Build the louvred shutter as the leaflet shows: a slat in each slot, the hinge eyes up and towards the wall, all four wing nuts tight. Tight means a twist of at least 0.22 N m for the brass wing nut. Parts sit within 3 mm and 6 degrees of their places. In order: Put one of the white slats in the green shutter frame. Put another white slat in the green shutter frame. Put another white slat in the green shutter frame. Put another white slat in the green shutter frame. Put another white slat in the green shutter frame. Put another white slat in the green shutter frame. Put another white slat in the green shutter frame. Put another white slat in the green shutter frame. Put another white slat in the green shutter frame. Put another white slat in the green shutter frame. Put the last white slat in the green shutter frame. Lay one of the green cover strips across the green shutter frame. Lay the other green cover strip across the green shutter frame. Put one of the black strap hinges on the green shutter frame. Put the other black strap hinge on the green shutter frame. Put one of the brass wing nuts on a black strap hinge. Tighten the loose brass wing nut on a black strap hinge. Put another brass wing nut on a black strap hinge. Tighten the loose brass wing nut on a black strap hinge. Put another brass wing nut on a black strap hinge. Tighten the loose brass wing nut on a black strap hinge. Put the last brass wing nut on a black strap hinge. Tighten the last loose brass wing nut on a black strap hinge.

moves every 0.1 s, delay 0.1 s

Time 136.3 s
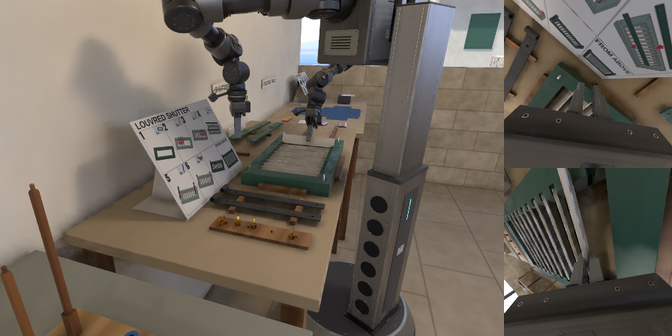C522 R565603579480582447529557577007e620517653 L489579515500600500486500599015e457480474

R496515489
R495519486
R494517489
R496510493
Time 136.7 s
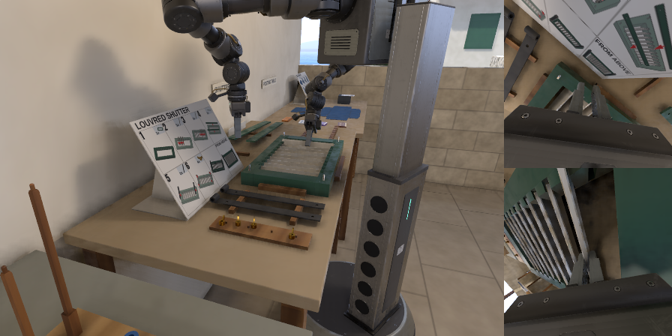C522 R564609575481582446529557577007e618521650 L489579515500600500486500599015e457480474

hold
hold
R500500499500500501515
R500500499500500501508
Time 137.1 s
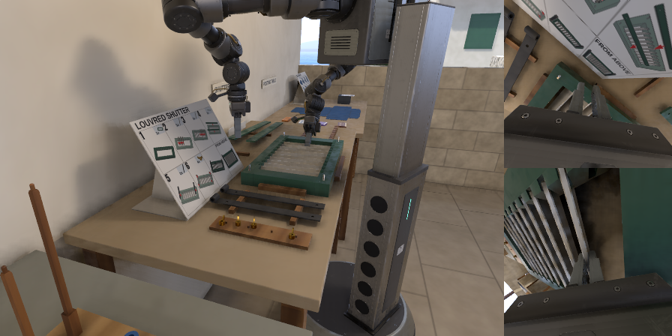C522 R563611574480582447529557577007e617523648 L489579516500600500486500599015e457480474

hold
hold
R500499502
R502492505
